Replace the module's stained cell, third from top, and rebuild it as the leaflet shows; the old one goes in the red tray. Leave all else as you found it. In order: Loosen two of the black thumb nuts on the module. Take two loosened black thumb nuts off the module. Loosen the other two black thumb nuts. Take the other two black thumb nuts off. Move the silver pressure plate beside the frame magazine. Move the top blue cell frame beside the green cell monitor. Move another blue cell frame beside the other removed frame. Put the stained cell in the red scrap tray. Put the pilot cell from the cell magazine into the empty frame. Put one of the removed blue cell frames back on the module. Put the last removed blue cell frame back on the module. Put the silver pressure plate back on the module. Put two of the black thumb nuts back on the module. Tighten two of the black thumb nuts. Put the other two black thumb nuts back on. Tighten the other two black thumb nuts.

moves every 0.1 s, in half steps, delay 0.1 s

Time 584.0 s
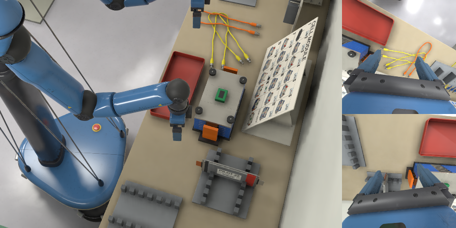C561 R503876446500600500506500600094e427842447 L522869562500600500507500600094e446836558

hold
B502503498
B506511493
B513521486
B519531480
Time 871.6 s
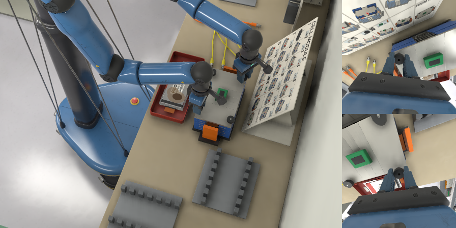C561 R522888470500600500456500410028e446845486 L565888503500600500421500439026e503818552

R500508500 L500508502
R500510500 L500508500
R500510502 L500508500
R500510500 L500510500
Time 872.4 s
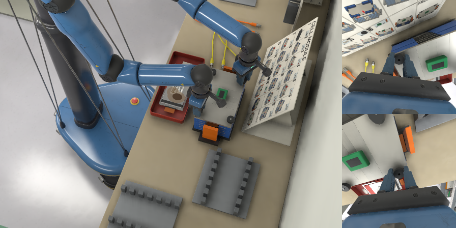C561 R522892470500600500456500410028e445845486 L565892503500600500421500439026e504817551

R500502500
hold
hold
R500502500500546500500 L500502500500546500500
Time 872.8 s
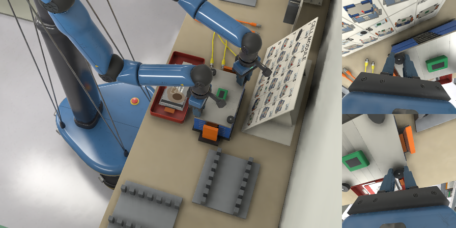C561 R522892470500600500456500410028e445845486 L565892503500600500421500439026e504817551

R500502500500592500500 L500502500500592500500
R500502500500606500500 L500502500500606500500
R500502500500606500500 L500502500500606500500
R500502500500608500500 L500502500500608500500
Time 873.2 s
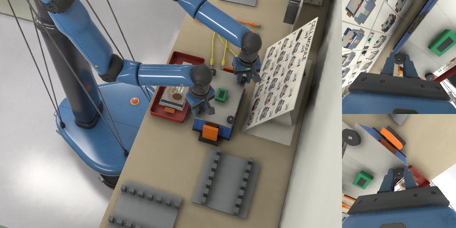C561 R522892470500600500407500464028e445845486 L565892503500600500400500510026e504817551

R500502500500610500500 L500502500500608500500
R502502500500608500500 L500502500500608500500
R502502500500608500500 L500502500500608500500
R502502500500608500500 L500502500500608500500
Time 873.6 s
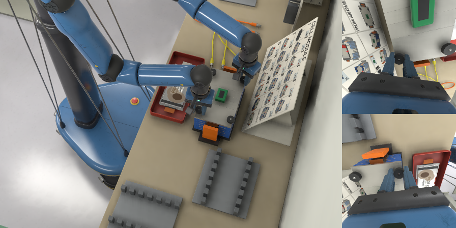C561 R522892470500600500411500545028e445845486 L565892503500600500440500580026e504817551

R502502500500608500500 L500502500500608500500
R502502500500608500500 L500502500500608500500
R502502500500608500500 L500502500500608500500
R502502500500608500500 L500502502500608500500
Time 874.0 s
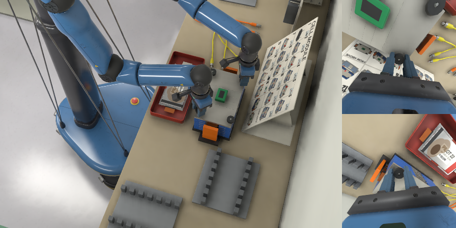C561 R522892470500600500473500596028e445845486 L566892503500600500519500598026e504817551

R502502500500608500500 L500502502500608500500
R502502500500608500500 L500502502500608500500
R502502500500608500500 L500502502500606500500
R502502498500610500500 L500502502502606500500
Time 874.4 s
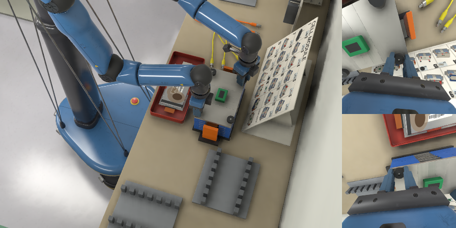C561 R522892470500600500552500585028e445845486 L565892503500600500585500553026e504817552

R502502498500610500500 L500502502502608500500
R502502498500608500500 L500502502500608500500
R502502498500608500500 L500502502502608500500
R502502498500608500500 L500502502502608500500
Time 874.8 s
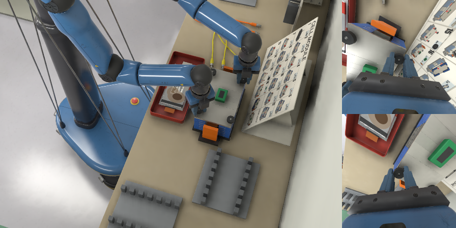C561 R522892470500600500598500519028e445845486 L565892503500600500596500473026e504817551

R502502498500608500500 L500502502502608500500
R502502498500608500500 L500502502502608500500
R502502498500608500500 L500502502500608500500
R502502498500608500500 L500502502500608500500
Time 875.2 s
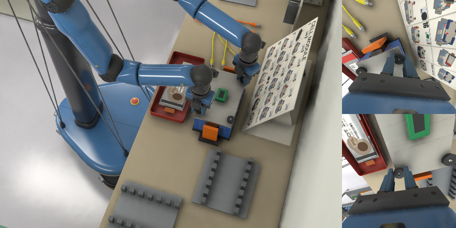C561 R522892470500600500581500441028e445845486 L565892503500600500545500411026e504817551

R500502498500610500500 L500502502502608500500
R500502498500610500500 L500502502500608500500
R500502498500600500514 L500502502500600500515
R500502498500562500509 L500502502500560500511
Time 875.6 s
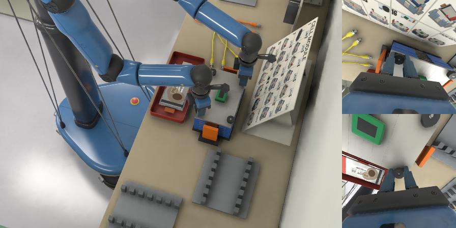C561 R522892470500600500513500401028e445845486 L565892503500600500467500406026e504817551

L500502502500520500500
hold
R500500500500500500500
hold
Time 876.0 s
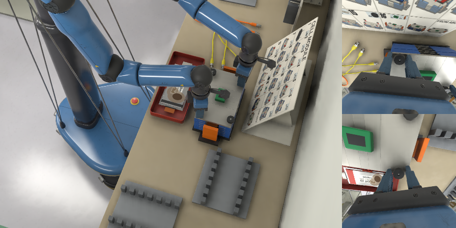C561 R522893470500600500503500400037e445845486 L565893503500600500458500409037e504817552

L500498498
hold
hold
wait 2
R500500500500454500500 L500500500500454500500
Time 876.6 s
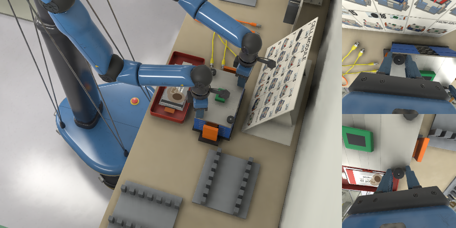C561 R522893470500600500503500400037e445845486 L565893503500600500458500409037e504817551

R500500500500408500500 L500500500500408500500
R500500500500394500500 L500500502500394500500
R500498502500392500500 L500500502500392500500
R500498502500392500500 L498498500500392500500
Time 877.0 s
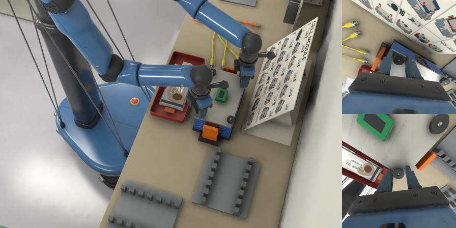C561 R522893470500600500563500423037e445845486 L566893503500600500523500403037e504817552

R500500500500394500500 L498498500500394500500
R498500500500392500500 L500500500500392500500
R498498500500392500500 L500500500500392500500
R500500500500392500500 L500498500500392500500
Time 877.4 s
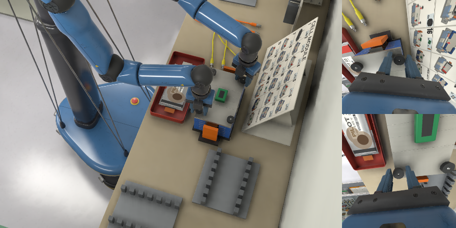C561 R522893470500600500600500495037e445845486 L566893503500600500587500451037e504817552

R500500500500394500500 L500498500500394500500
R500498500500394500500 L500498500500392500500
R500498500500392500500 L500500500500392500500
R500500500500392500500 L500500500500392500500
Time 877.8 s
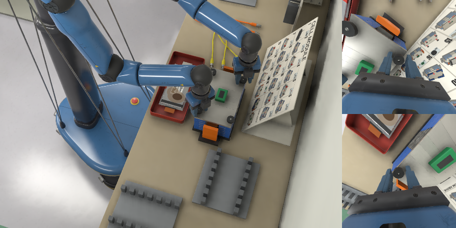C561 R522893470500600500572500570037e445845486 L566893503500600500595500531037e504817552

R500500500500392500500 L500498500500392500500
R498500500500392500500 L498500500500394500500
R498498500500392500500 L500500500500394500500
R500498500498392500500 L500500500500392500500
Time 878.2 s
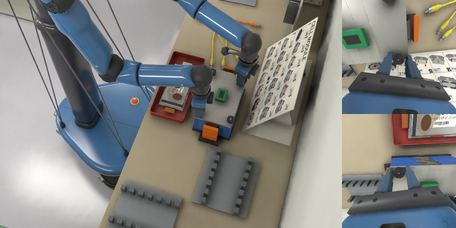C561 R522893470500600500497500600037e445845486 L565893503500600500542500591037e504817551

R500500500498394500500 L500498500500392500500
R500500500500394500500 L498500500500392500500
R500500500500392500500 L498500500500392500500
R500498500500392500500 L498500500500394500500
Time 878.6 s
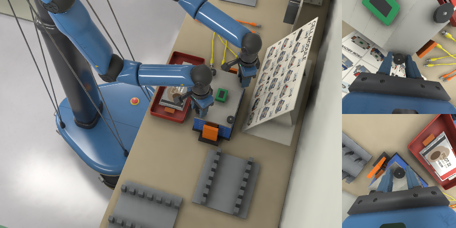C561 R522893470500600500424500565037e445845486 L566893503500600500461500592037e504817551

R498498500500392500500 L500500500500392500500
R500498500500392500500 L500500500500392498500
R500500500500392500500 L500498500500392498500
R500500500500394500500 L500500500498392500500
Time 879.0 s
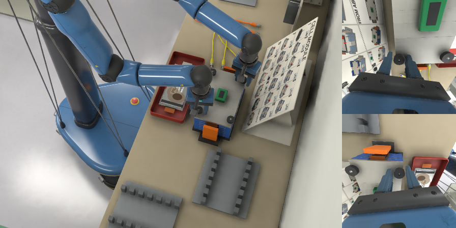C561 R522892470500600500401500488037e445845486 L565893503500600501406500533037e504817551

R498500500498394500500 L500498500498392500500
R500498502498392500500 L500498502500392500500
R500498502500398500500 L500500500500400500500
R500500500500438500500 L500500500500438500500
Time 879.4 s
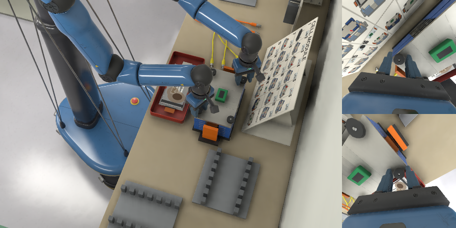C561 R523892470500600500441500419037e445845486 L566893503500600500411500454037e504817551

R498500498500480500500
hold
R500500500500500500463 L498500500500500500463
hold
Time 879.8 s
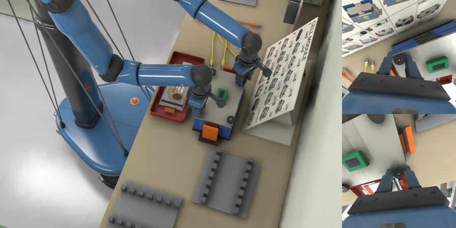C561 R522892470500600500456500410037e445845486 L566893503500600500421500439037e504817551

hold
L500498500
hold
hold
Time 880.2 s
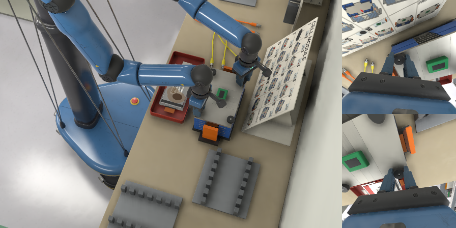C561 R522893470500600500456500410027e445845486 L565893503500600500421500438028e504817551

R500498500500508500500 L500498500500508500500
R500498500500546500500 L500498500500546500500
R500498500500586500500 L500498500500588500500
R500498500500604500500 L500498500500604500500
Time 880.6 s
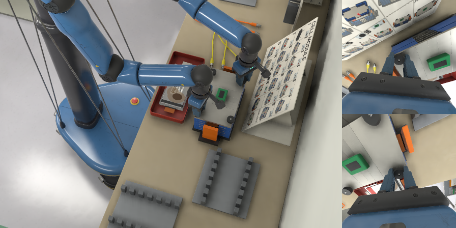C561 R522893470500600500436500423027e445845486 L565893503500600500408500460028e504817551

R500498500500608498500 L500498500500606500500
R500498502500608498500 L500498500500608500500
R500498502500608500500 L500498500500608500500
R500498502500608498500 L500498500500608500500
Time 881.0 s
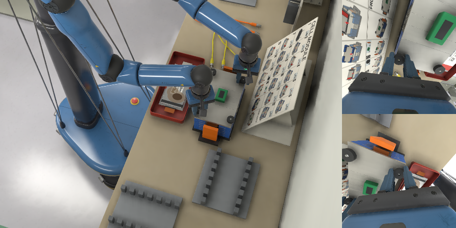C561 R522893470499600500400499495027e445845486 L565893503500600500408500540028e504817551

R502498502500608498500 L500498500500608500500
R502498502500608500500 L500498500500608500500
R502498502500608498500 L500498500500608500500
R502498500500608498500 L500498500500608500500
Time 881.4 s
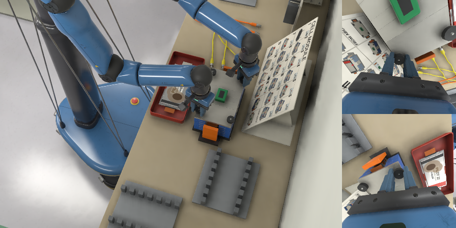C561 R522893470499600500429500571027e445845486 L566893503500600500467500595028e504817551

R502498500500608498500 L498498500500608500500
R504498500500606500500 L498500500500608500500
R504500500500608500500 L498500502500608500500
R504500500498608498500 L498500502500608500500
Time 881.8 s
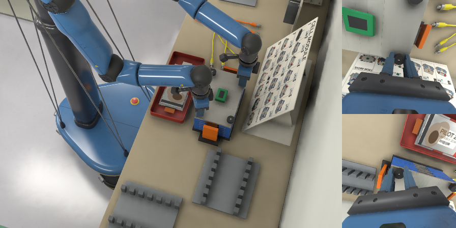C561 R522893470499600500504500600026e445845486 L566893503500600500548500588028e504817551

R502500500498608498500 L500500502500608500500
R502500498498608498500 L500500502500608500500
R502500498498608500500 L500500502502606500500
R502500498500608500500 L500500502502608500500
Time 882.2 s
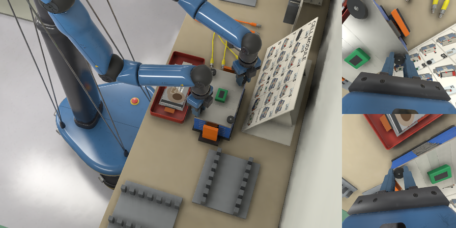C561 R522893470500600500576500565026e445845486 L565893503500600500597500524028e504817551

R502500498498608500500 L500500502502608500500
R502500498498608500500 L500500502502608500500
R502500498500606500500 L500500502502606500500
R502500498500608500500 L500500502500608500500
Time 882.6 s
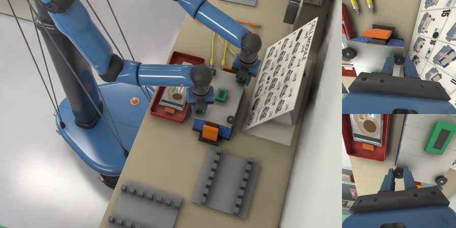C561 R522893470500600500599500488026e445845486 L565893503500600500583500445028e504817551

R502500498500608500500 L500500502500608500500
R502500498500608500500 L500500502500608500500
R502500498498608500500 L500500502500608500500
R502500498498608500500 L502500502500608500500
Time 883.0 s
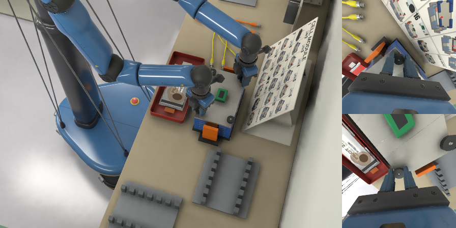C561 R522893470500600500558500418026e445845486 L565893503500600500515500401028e504817551

R502500498500600500514 L502500502500600500515
R502500500500562500511 L502500502500562500509
R502500500498522500500
L500500500500502500500
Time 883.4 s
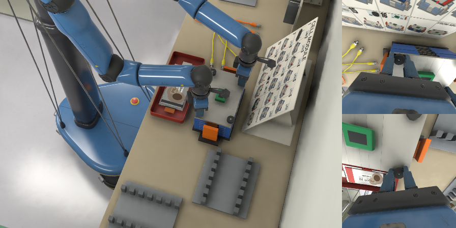C561 R522893470500600500503500400026e445845486 L566893503500600500458500409042e505816551

R500500500
hold
hold
hold
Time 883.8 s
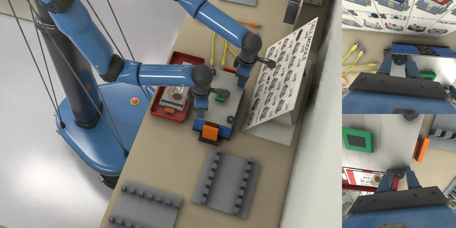C561 R523893470500600500503500400037e445845486 L566893503500600500458500409037e504817551

hold
hold
L500498498
hold
hold
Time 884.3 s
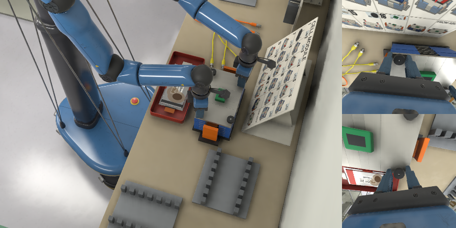C561 R522893470500600500503500400037e445845486 L566893503500600500459500409037e505816551

hold
R500498500500454500500 L498500500500454500500
R500498500500408500500 L498500500500408500500
R500500500500394500500 L500500500500394500500
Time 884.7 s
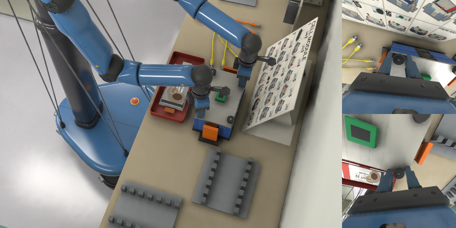C561 R522893470500600500537500407037e445845486 L565893503500600500492500400037e504817551

R500500500500392500500 L500498500500394500500
R498500500500392500500 L500498500500392500500
R498500500500392500500 L500500500500392500500
R500498500500392500500 L500500500500392500500
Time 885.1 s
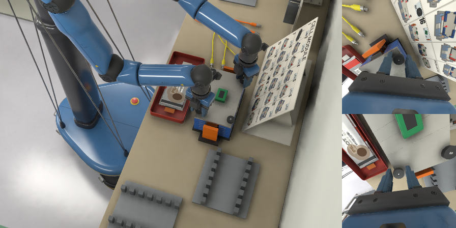C561 R522893470500600500593500464037e445845486 L565893502500600500568500426037e504817551

R500498500500392500500 L498498502500392500500
R500500500500394500500 L498500502500394500500
R500500500500392500500 L500500500500394500500
R500500500500392500500 L502498498500392500500
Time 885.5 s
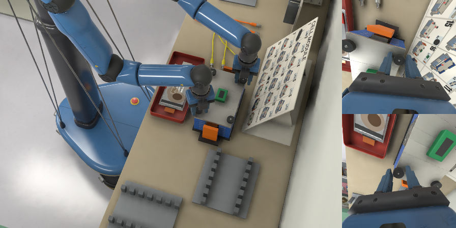C561 R522893470501600500589500545037e445845486 L565893503500600500600500500037e504817552

R500500500500394500500 L500498500500392500500
R498500500500392502500 L498500500500392500500
R498498500500392502500 L498500500500392500500
R500498500500392500500 L500498500500392500500
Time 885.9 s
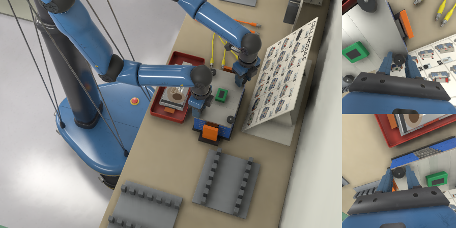C561 R522893470500600500528500596037e445845486 L565893503500600500567500574037e504817551

R500500500500392498500 L500498500500394500500
R500500500500392500500 L500500500500394500500
R500498500498394500500 L500500500500392500500
R500498502498394500500 L500500500500392500500
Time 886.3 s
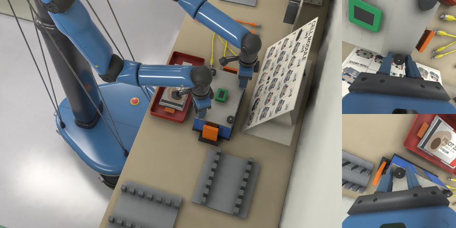C561 R522893470500600500448500585037e445845486 L565893503500600500491500600037e504816551

R500500502500392500500 L500500500500392500500
R500500500500392500500 L500498502500392500500
R500500500500392500500 L498498500498392498500
R498500500500392500500 L498500500500392498500
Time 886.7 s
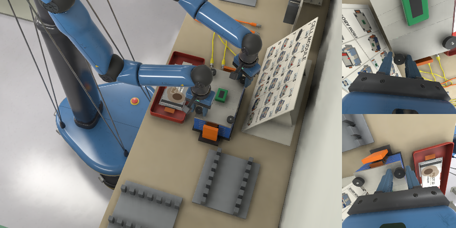C561 R523893470500600500402500519037e445845486 L565893503500600500420500561037e504817551

R498498500500392500500 L498500500500394500500
R500498500500392500500 L502498500498394500500
R500500500500394500500 L500500500500392500500
R500500500500392498500 L500500500500392500500
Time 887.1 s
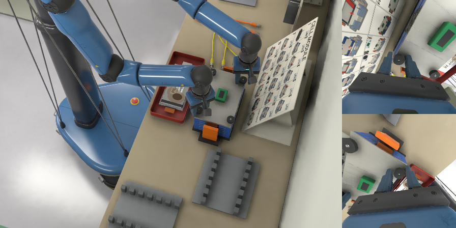C561 R522893470500600500419500441037e445845486 L565893503500600500402500483037e504817551

R500500500500400498500 L500498500500400500500
R498498500500438500500 L498500502500438500500
hold
R500500500
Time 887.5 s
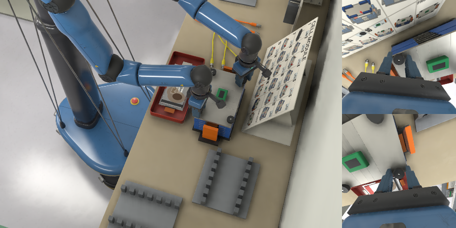C561 R522893470500600500456500410037e445845486 L565893503500600500421500439037e504817551

R500500500500500500463 L500498500500500500463
hold
hold
hold
hold
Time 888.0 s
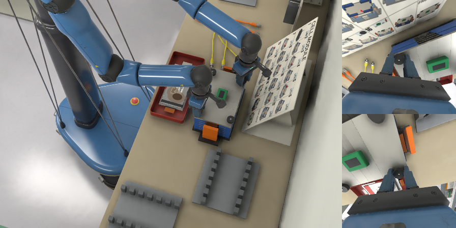C561 R522893470500600500457500410028e445845486 L565893503500600500421500439028e504817551

hold
R500500500500508500500 L500500500500508500500
R500500500500546500500 L500500500500546500500
R500500500500586500500 L500500498500586500500
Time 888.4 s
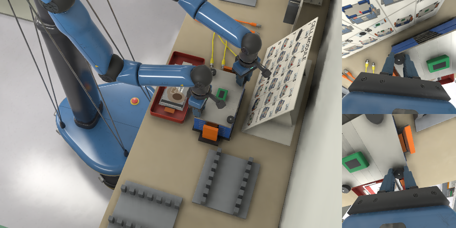C561 R522893470500600500443500418027e445845486 L565893503500600500412500452027e504817551

R500500500500604500500 L500500498500604500500
R500500500500608500500 L500500498500608500500
R500500500500608500500 L500500498500608500500
R500500502500608500500 L500500498500608500500
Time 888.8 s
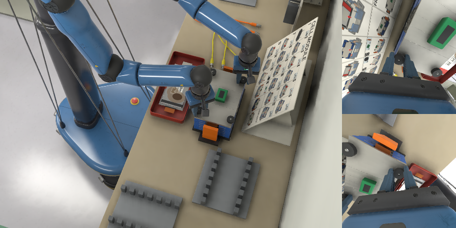C561 R522893470500600500401500485027e445845486 L565893503500600500405500531027e504816551

R502500502500608500500 L498500498500608500500
R502500502500606500500 L498500498500606500500
R502500502500608500500 L498500498500608500500
R502500500500608500500 L498500498500608500500
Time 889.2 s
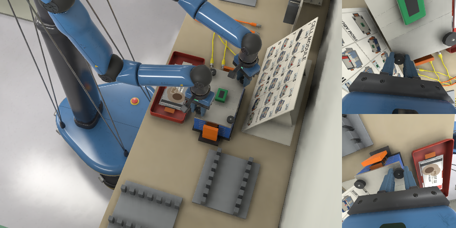C561 R522893470500600500422500563027e445845486 L566893503500600500458500591027e504817551

R502500500500608500500 L498500498500608500500
R502500500500608500500 L498500500500608500500
R504500500500608500500 L498500500500608500500
R504500500500608498500 L498500500502608500500
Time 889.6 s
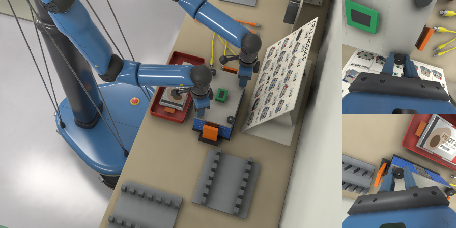C561 R522893470500600500494500600027e445845486 L566893503501600500539500592027e504817551

R504500500500606498500 L498500500502608500500
R504500500500608498500 L498500500502608500500
R504500498500608498500 L498500500502608500500
R504500498500608498500 L498500500502608500500
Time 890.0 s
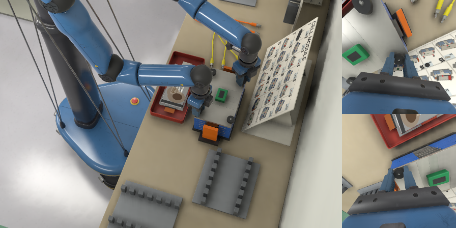C561 R522893470500600500569500572027e445845486 L565893503500600499594500534027e504817551

R504500498500608498500 L498500500502608500500
R502500498500608498500 L498500502502608500500
R502500498500608498500 L500500502502608500500
R502500498500608498500 L500500502502608500500
